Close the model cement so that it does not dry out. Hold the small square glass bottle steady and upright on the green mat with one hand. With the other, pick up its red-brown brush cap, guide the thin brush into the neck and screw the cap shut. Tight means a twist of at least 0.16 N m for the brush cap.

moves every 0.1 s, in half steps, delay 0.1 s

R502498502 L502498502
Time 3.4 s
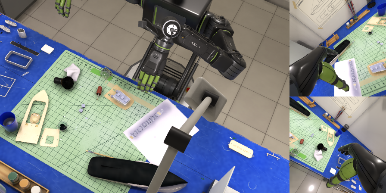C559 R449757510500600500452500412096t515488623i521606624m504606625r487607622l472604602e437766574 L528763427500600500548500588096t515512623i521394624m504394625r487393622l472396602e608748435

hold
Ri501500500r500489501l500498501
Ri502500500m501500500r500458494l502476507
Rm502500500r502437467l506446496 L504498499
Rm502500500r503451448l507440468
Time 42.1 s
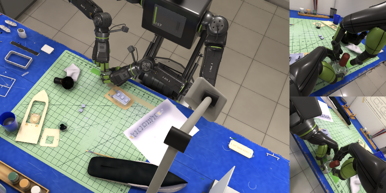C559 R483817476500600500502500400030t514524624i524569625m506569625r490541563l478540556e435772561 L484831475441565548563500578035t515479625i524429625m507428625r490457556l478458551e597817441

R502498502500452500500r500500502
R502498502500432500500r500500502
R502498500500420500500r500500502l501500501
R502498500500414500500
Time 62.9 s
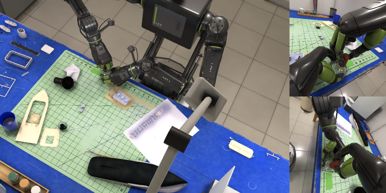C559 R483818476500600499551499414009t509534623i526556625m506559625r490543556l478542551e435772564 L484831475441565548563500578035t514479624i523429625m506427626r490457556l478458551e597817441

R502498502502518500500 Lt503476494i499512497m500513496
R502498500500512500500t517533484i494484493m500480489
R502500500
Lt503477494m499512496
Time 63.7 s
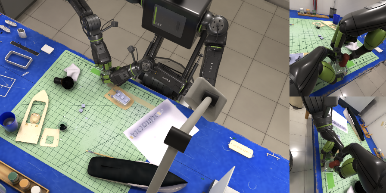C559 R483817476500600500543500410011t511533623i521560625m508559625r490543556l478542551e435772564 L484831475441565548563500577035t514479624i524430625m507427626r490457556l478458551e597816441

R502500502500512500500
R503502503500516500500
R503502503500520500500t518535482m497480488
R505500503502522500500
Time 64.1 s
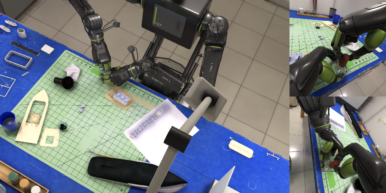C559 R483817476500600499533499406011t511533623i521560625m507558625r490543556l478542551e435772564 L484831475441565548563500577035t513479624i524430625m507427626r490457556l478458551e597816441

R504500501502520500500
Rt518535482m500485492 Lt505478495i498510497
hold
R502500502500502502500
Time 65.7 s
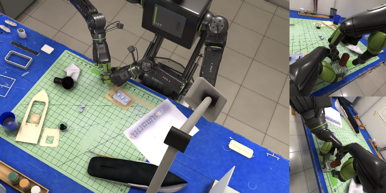C559 R483818477500600500525500403043t514519624i523576625m506579625r490540563l479540556e435771564 L484831475441565548563500578035t517479625i524429625m507428626r490457556l478458551e597817441

Ri501499500m500496500r500500502l500500502 Lt501482496i499509498m499508497
R502494500r500500502 Lt500483496
R502492500l501499503 Lt500484497i499508498m500507498
R502486500r500500501l500500501 Lt501483496m500508498
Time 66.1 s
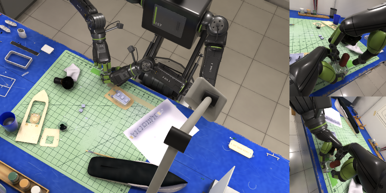C559 R483817476500600500524500403041t514519624i524575625m506575625r490541565l479539558e435771564 L484831475440565548563500578036t516480625i523430625m506428626r490457556l478458551e597817441

R502478500t501498500i500502500m500502500l500500501 Lt501481496i499509498
R502470500 Lt501479495i499510498m499509497
R502466502t500497500i500503500m500503500 Lt501478495m499510497
R500462502
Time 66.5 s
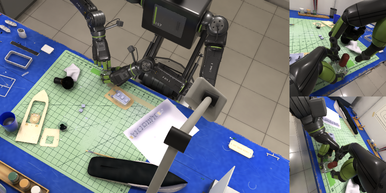C559 R483812476500600500524500403045t515517624i524577625m506577625r490541566l478539559e436770564 L484831475440565548563500578036t515479625i523429625m506428626r490457556l478458551e597817441

R499462504t500496500i500503500m500504500 Lt502479495
R495460505e502484508
R489458504t500497500i500503500m500503500e502484510
R479458508t500497500i500504500m500503500e503488514
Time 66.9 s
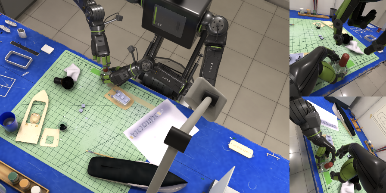C559 R481804477500600500524500403052t515513624i524580625m506581625r490541566l478539559e436767565 L484831475440565548563500578036t515479625i523429625m506428626r490457556l478458551e597817441

R471458510t500497500m500503500
R464456514t500495500i500505500m500505500
R460456515t500497500i500502500m500503500
R463460516t500495500i500505500m500504500 Lt501480495m500510497
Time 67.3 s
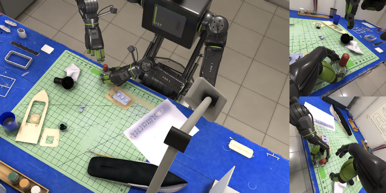C559 R473795480500600500525500403062t515509624i524585625m506586625r490541566l478539559e436766570 L484831475441565548563500578035t515479625i523429625m506428626r490457556l478458551e597817441

R466464515t500497500i500502500m500502500
R474472512t500497500i500503500m500503500
R483482508i500502500
R493492506
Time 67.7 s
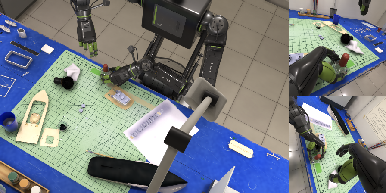C559 R467789482500600500525500403068t515505624i524589625m506589625r490541566l478539559e437766573 L484831475440565548563500578035t515479625i523429625m506428626r490457556l478458551e597817441

R498496502
hold
hold
Lt500479495i500510498
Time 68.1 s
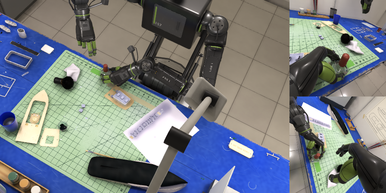C559 R467789483500600500525500403069t515505624i524589625m506589625r490541566l478539559e437766573 L484831475440565548563500578035t515479625i523429625m506428626r490457556l478458551e597817441

hold
hold
R504498499
hold
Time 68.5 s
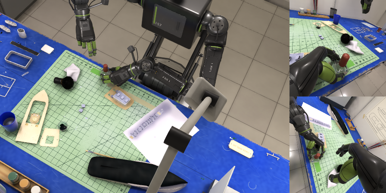C559 R467789482500600500525500403069t515505624i524589625m506589625r490541566l478539559e437766573 L484831475441565548563500578035t515479625i524429625m507428626r490457556l478458551e597817441

hold
Lt500481496
hold
Lt500488498i499506499m500506498
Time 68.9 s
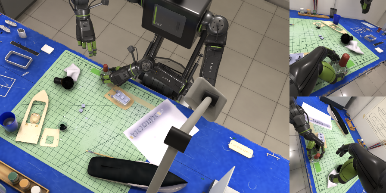C559 R467789482500600500525500403069t515505624i524589625m506589625r490541566l478539559e437766573 L484831475441565548563500578036t515479625i524430625m507428626r490457556l478458551e597816441

Lt500498500i500501500m500501500
Lt500502500i500498500m500498500
Lt500503500i500496500m500496500
Lt500507500i500492500m500493500r500501501l500501501
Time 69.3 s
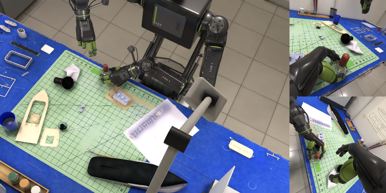C559 R467789482500600500525500403069t515505624i524589625m506589625r490541566l478539559e437766573 L484831475441565548563500578041t515482625i524427626m507425626r490457556l478458551e597816441

Lt500513499i500485499m500487499r500500503l501502503
Lt500510500i500489500m500490500r500501504l500502505
hold
Lt500501500r500503504
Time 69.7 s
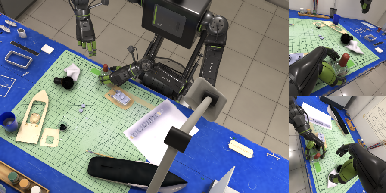C559 R467789482500600500525500403069t515505624i524589625m506589625r490541566l478539559e437766573 L484831475441565548563500578065t515493625i524414625m507413626r490458560l478461556e597817441

Lr500502504l501500502
L502496500r500502503
L503492497r500500502l501500502
L509488494r500500502l500500502
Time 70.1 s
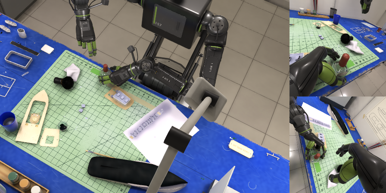C559 R467789482500600500524500403069t515505624i524589625m506589625r490541566l478539559e437766573 L484830475441565548563500578065t515493625i524413626m507413626r490461564l479461558e597816441

L514480491
L520472488t500501500i500499500m499499500r500499501l500500501
L525462482
L530458479500500498500t500502500i500498500m500498500e524464477
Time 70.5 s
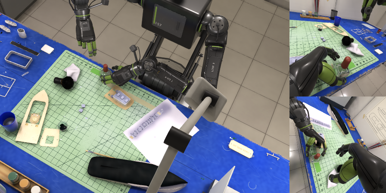C559 R467789482500600500525500403069t515505624i524589625m506589625r490541566l478539559e437766573 L488825472440565548563500578066t515494625i524413626m506413626r490460566l479461559e601813438

L533456475
L535456472t500502500i500498500m500498500
L533454475498500498500
L531456475t500502500i500498500m500498500
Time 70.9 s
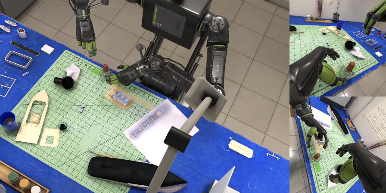C559 R467789482500600500525500403069t515505624i524589625m506589625r490541566l478539559e437766572 L495816466441566547562500578070t515495625i524411626m506410626r490460566l479461559e607805434

L532456477
L531458475t500502500i500498500
L532460477
L530462479500500498500t500502500m500499500
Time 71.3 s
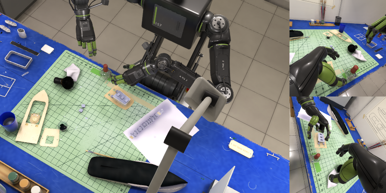C559 R467789482500600500525500403069t515505624i524589625m506589625r490541566l478539559e437766573 L501807461441566547562500578073t515497625i524409626m506409626r490460566l479461559e614799432

L525468482e523468493
L518476488
L513484493
L509490496
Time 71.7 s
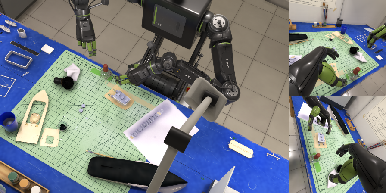C559 R467789482500600500525500403069t515505624i524589625m506589625r490541566l478539559e437766573 L505802458442567547562499578075t515499625i524409626m506408626r490460566l479461559e618794431

hold
hold
hold
hold
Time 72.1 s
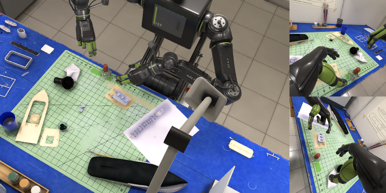C559 R467789482500600500525500403069t515505624i524589625m506589625r490541566l478539559e437766573 L505802458442567547562499578075t515499625i524409626m506408626r490460566l479461559e618794431

hold
hold
hold
hold
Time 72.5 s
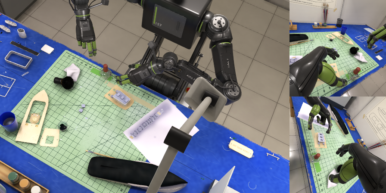C559 R467789482500600500525500403069t515505624i524589625m506589625r490541566l478539559e437766573 L505802458442567547562499578075t515499625i524409626m506408626r490460566l479461559e618794431

hold
hold
hold
hold
